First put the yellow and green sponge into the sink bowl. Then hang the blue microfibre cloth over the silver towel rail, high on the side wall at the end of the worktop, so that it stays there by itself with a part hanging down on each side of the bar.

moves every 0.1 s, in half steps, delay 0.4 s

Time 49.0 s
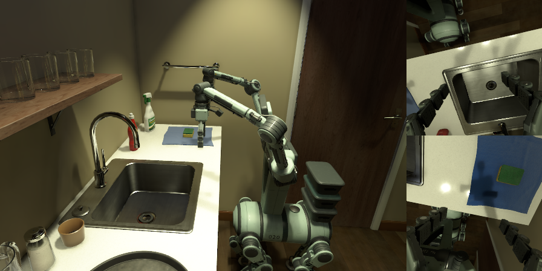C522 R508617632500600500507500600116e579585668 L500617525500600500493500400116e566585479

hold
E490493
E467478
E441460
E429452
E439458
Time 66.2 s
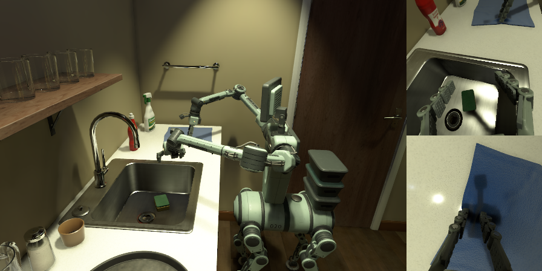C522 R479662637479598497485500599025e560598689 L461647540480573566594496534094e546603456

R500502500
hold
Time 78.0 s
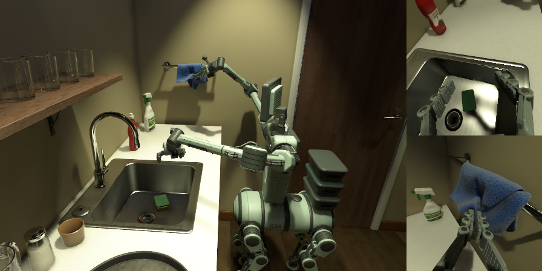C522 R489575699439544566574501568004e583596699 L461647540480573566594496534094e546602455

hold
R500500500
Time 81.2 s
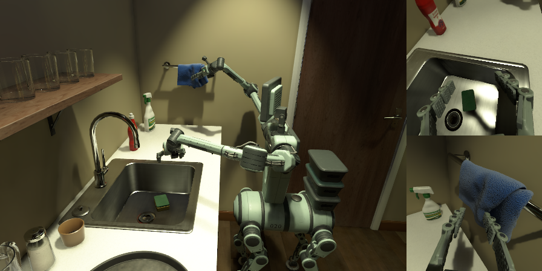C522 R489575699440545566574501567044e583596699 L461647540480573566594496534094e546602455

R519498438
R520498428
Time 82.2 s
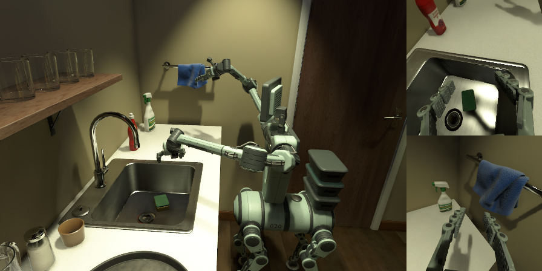C522 R497574671439545566574501567045e578587692 L461647540480573566594496534094e546602456

hold
hold
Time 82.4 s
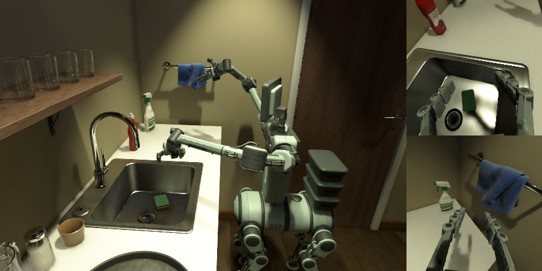C522 R497574670440545566574501567045e578586691 L461647540480573566594496534094e546602456

hold
hold
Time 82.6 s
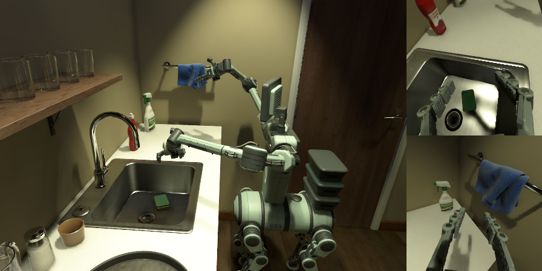C522 R497574670440545566574501567045e578586691 L461647540480573566594496534094e546602455

hold
hold
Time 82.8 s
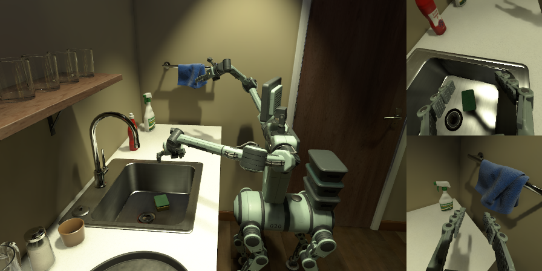C522 R497574670440545566574501567045e578586691 L461647540480573566594496534094e546602455

hold
hold
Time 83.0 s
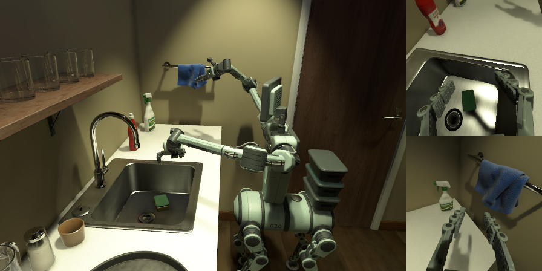C522 R497574670440545566574501567045e578586691 L461647540480573566594496534094e546602455

hold
hold
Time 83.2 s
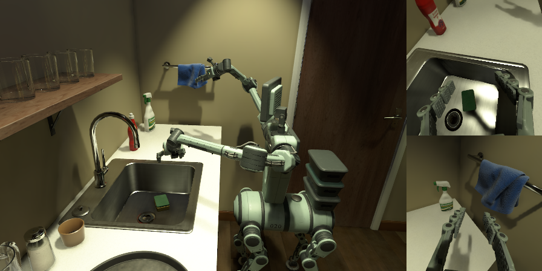C522 R497574670440545566574501567045e578586691 L461647540480573566594496534094e546602455

hold
hold
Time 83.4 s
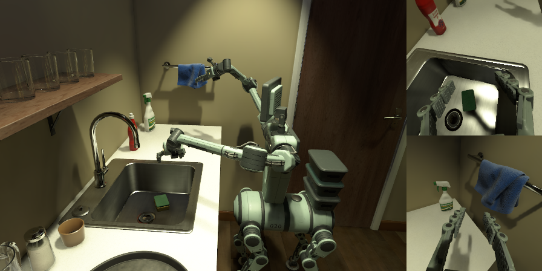C522 R497574670440545566574501567045e578586691 L461647540480573566594496534094e546602455

hold
hold
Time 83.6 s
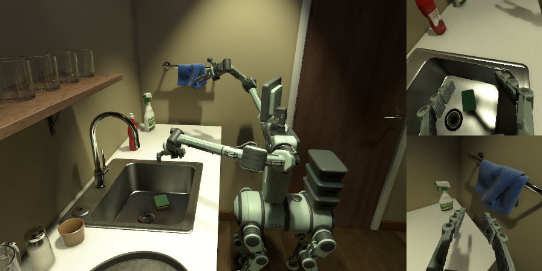C522 R497574670440545566574501567045e578586691 L461647540480573566594496534094e546602455

hold
hold
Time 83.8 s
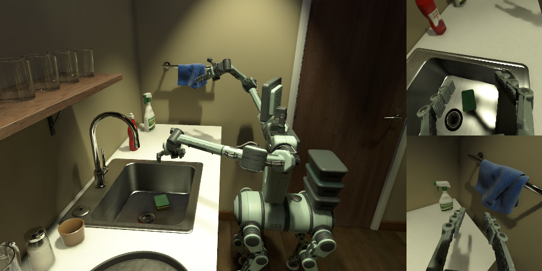C522 R497574670440545566574501567045e578586691 L461647540480573566594496534094e546603455

hold
hold
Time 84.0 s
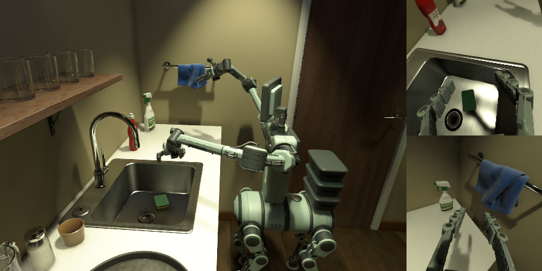C522 R497574670440545566574501567045e578586691 L461647540480573566594496534094e546602455

hold
hold
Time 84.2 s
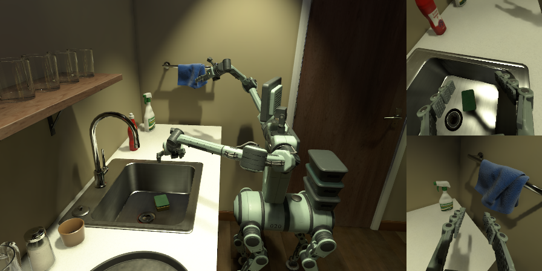C522 R497574670440545566574501567045e578586691 L461647540480573566594496534094e546602455

done
